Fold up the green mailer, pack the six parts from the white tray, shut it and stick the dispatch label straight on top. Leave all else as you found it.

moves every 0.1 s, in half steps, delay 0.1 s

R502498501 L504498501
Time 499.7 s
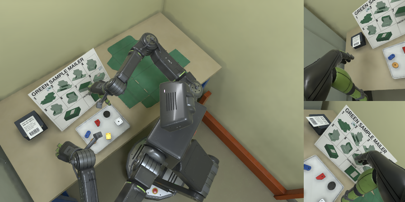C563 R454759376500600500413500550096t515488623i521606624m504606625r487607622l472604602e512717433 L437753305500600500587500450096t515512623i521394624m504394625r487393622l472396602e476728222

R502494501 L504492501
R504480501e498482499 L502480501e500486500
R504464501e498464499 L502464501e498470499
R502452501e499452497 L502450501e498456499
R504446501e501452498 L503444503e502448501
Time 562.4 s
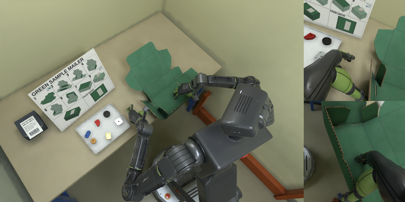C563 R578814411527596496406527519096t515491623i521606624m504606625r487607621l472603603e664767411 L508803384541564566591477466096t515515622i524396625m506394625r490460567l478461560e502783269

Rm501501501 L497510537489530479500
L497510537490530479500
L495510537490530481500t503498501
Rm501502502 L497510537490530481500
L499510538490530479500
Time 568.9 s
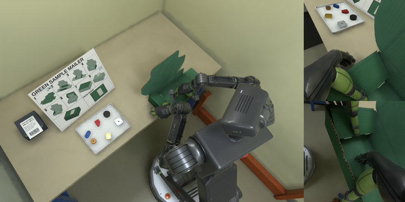C563 R578814411527596496406527519096t515487623i521606624m504607625r487607621l472603603e664767411 L537812393494578562587474542091t516513623i521408625m504406625r488405622l472418609e547801308

Rt500503501 Li500505500m500505500r500504500l500505500
Li500505500m500505500r500504500l500504500
Li500505500m500505500r500504500l500504500
Li500505500m500505500r500504500l500505500
Li500505500m500505500r500504500l500505500
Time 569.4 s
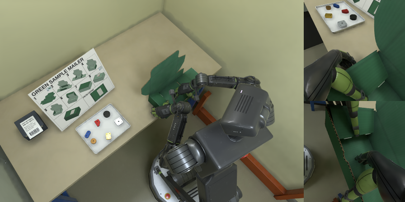C563 R578814411527596496406527519096t515488623i521606624m504607625r487607621l472603603e664767411 L537812394494578562587474542083t516513623i521415625m504414625r488411622l472425609e547801309

Li500505500m500505500r500505500l500505500
Rm501501502 Li500505500m500505500r500505500l500505500
Li500505500m500505500r500505500l501505500
Li500505500m500505500r500505500l501506500
Li500505500m500505500r500505500l500506500
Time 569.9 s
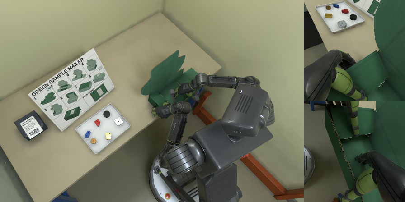C563 R578814411526596496406527519096t515488623i521606624m504607625r487607621l472603603e664767411 L537812394494578562587474542075t516513623i521423625m504421625r488419622l472434609e547801309

Li500505500m500505500r500505500l500505500
Li500505500m500505500r500505500l500505500
L498502499i500501500m500505500r500505500l500506500
Rm500501501 L498504499m500505500r500505500l500506500
Lm500505500r500506500l500501500
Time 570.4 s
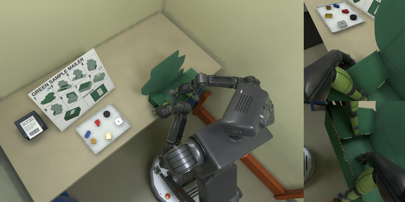C563 R578814411526596496406527519096t515488623i521606624m504607625r487607621l472603603e664767411 L537812393494578562587474542070t516513623i521428626m504429625r488426622l472441610e547801309

Lm500505500r500506500
Lt499484504i500506499m500501499r500506500l500490499
Rt500501500 Lt499472505i500512498m500504498
Lt500463504i500516496m500508497
L499500502501500498500t500473501i500517495m500510496
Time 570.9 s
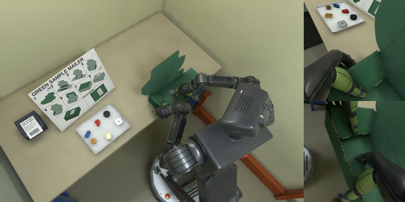C563 R578814411527596496406527519096t515489623i521606624m504606625r487607621l472603603e664767411 L537812393493578562587474542051t516498627i521431625m504432625r488435622l473434609e547801308

Lt500483499m500509497r500501500l500501500e494500504
Lt500490499i499514496r500501500
Lt500492498m500507498r500502500
Lt502475490i499527495m501526496r500511500l500501500
Rm501503502 Lt502475490i498532492r500517500
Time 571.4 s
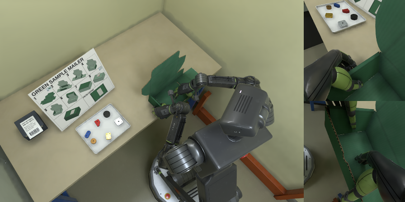C563 R578814411527596496406527519096t515489623i521606624m504605625r487607621l472603603e663767411 L536813393494578562587474543029t516480627i521436624m504437624r488436622l473434609e546802308

hold
Rm503506501 Li495526490m500519492l500501500
Rt500502500m503507501 Li495525489m500519491r500504498
Rt500503500m504509500 Lr501505498
Rm504510500
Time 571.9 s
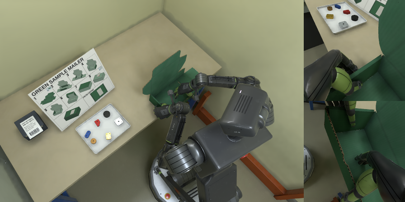C563 R578814412527596496406527520096t516488623i521606624m502601626r487607621l472603603e664767411 L535813392492579561586475543018t516480624i521447626m502448627r487451623l472436609e546802308

Rt500504501m505511500
Rt499504501m505512499
Rt499503501m505513499
Rm505513499
Rm505514499
Rm506515498
hold
Rm506516498 Lm503517490r500503499l500501500
Rm506516498
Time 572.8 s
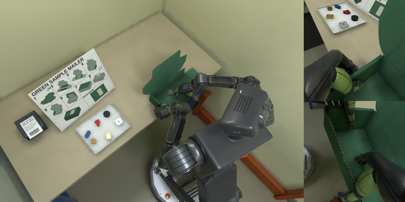C563 R578814412528596496406528521096t516492623i521606624m504603626r487607621l472603603e664767411 L535813392492579561587475543018t516480624i521447626m503448627r487451623l472436609e546802308

Rm506517497
hold
Rm506518497
Rm506518497
Rm506519497
Rt498500500
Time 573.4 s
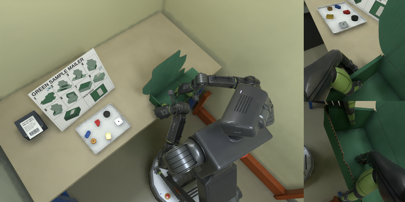C563 R578814412528596496406528521096t516492623i521606624m504604625r487607621l472603603e664767411 L535813392492579561587475543017t516480624i521447626m503448627r487451623l472437609e546802308

Rm506520497 Lt500475493m503518489l501501500
Rm506520496
Rm506521496
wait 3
Rm506522495
Rt500501500
hold
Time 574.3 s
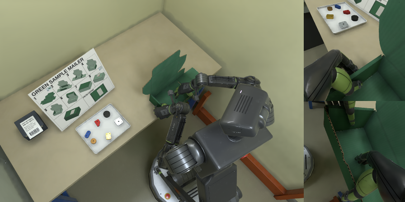C563 R579814412528596496406528521096t515492623i521606624m504604625r487607621l472603603e664766411 L535813392492579561586475543017t516479624i521447626m503449627r487451623l472437609e546802308

Rm506522495
Rm506523495
hold
Rt499500500m506523494 Li498524489m503519489r501502499
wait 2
Rm506523494
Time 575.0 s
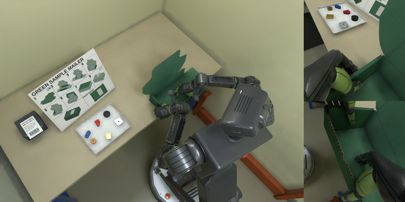C563 R579814412528596496406528521096t516492623i521606624m504605625r487607621l472603603e664766411 L535813392492579561586475543016t516479624i520447626m503449627r487451623l472437609e546802308

hold
hold
hold
hold
hold
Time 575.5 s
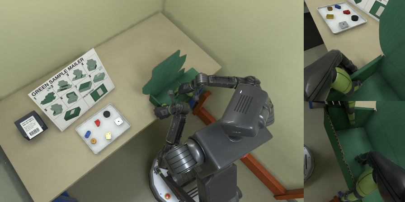C563 R579814412528596496406528521096t516492623i521606624m504605625r487607621l472603603e664766411 L535813392492579561586475544016t516479624i520447626m503449627r487451623l472437609e546802308

hold
hold
hold
Rm505523495 Lt500476493i499523489m502520488r500501499
hold
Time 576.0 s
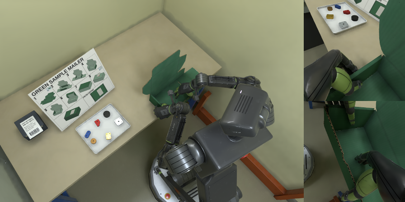C563 R579814412528596496406528521096t516492623i521606624m504605625r487607621l472603603e664766411 L535813392492579561586475543016t516479624i520447626m503449627r487451623l472437609e546802308

hold
hold
hold
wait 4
Lr500500501
hold
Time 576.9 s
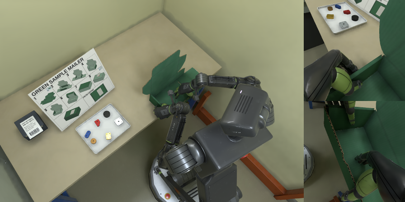C563 R579814412528596496406528521096t516492623i521606624m504605625r487607621l472603603e664766411 L535813392492579561586475544016t516479624i520447626m504449627r487451623l472437609e546802308

Rm505522495
Lr500501499
hold
hold
hold
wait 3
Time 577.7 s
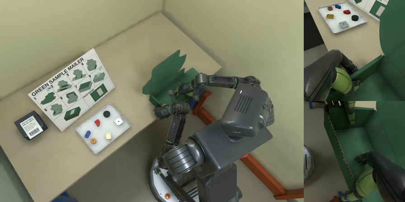C563 R579814412528596496406528521096t516492623i521606624m504605625r487607621l472603603e664766411 L535813392492579561586475544015t516478624i520447626m504449627r487450623l472437609e546802308

hold
Li499522490m501521487
hold
hold
hold
hold
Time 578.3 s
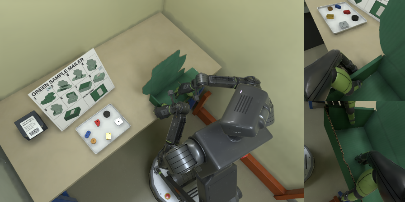C563 R579814412528596496406528521096t516492623i521606624m504605625r487607621l472603603e664766411 L535813392492579561586475544015t516478624i520447626m504448627r487450623l472437609e546802308

hold
hold
hold
hold
hold
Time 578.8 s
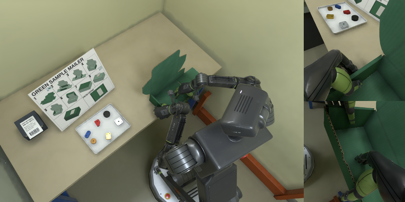C563 R579814412528596496406528521096t516492623i521606624m504605625r487607621l472603603e664766411 L535813392492579561586475544015t516478623i520447626m504448627r487450623l472437609e546802308

hold
hold
Lt499477494m502521486
hold
hold
L514498507
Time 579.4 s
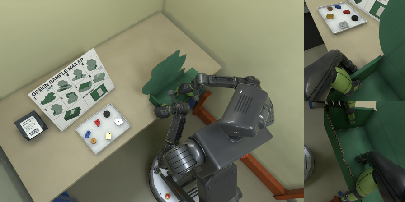C563 R579814412528596496406528521096t516492623i521606624m504605625r487607621l472603603e664766411 L535813392492579561586475544015t515477624i520447626m503449627r487450623l472437609e546802308

Lm503522486
hold
hold
Rm505521496
hold
Lm503522485r500500501
hold
hold
hold
hold
hold
hold
Rm505522495
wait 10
Lt499478493i499522490r500501499
hold
hold
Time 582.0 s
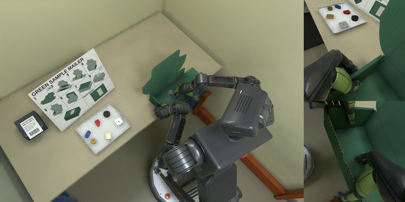C563 R579814412528596496406528521096t516492623i521606624m504605625r487607621l472603603e664766411 L535813392492579561586475544014t516477623i521447626m503449627r487450624l472437609e546802308

hold
hold
hold
hold
Lt499479494m503523484
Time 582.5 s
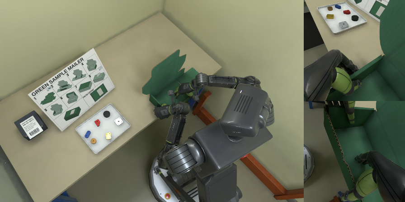C563 R579814412528596496406528521096t516492623i521606624m504605625r487607621l472603603e664766411 L535813392492579561586475544013t516476623i521447626m503449627r487450623l472437609e546802308

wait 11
Rm504522495
hold
hold
hold
hold
hold
hold
Rm505522495
hold
hold
hold
hold
hold
L508498503
L504500499
L504500501t500479494i498519491m502521486r502506497
hold
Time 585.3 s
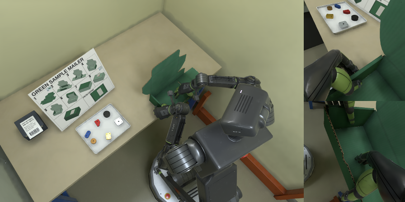C563 R579814412528596496406528521096t516492623i521606624m504605625r487607621l472603603e664766411 L535813392493578562587474543013t516477623i521448626m504450626r487451623l472437609e546802307

Li498520491m502521486r501503498
Rt498500500m505521496 L506498502
Lr500501499l500501500
hold
Li499519491r499500500
Rt499501500 Lt496497501
Lt496492501
Rt500501500 Lt497490501
Lt498487500i500516493m502518487
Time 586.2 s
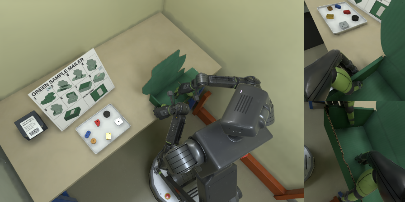C563 R579814412528596496406528521096t515492623i521606624m504605625r487607621l472603603e664766411 L535813392492578562586474543015t515481625i520451625m504452625r487453622l472438609e545802307

Lr501500500
hold
Rt500501500
hold
hold
hold
hold
hold
hold
hold
hold
Rm504521495
hold
Rm504521496
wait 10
Rt499501500
hold
hold
hold
hold
hold
Rm504522495
hold
hold
hold
hold
hold
hold
hold
hold
hold
Rm503522495
hold
hold
hold
Rm504522495
hold
Rt500500501
hold
hold
Rt500502500
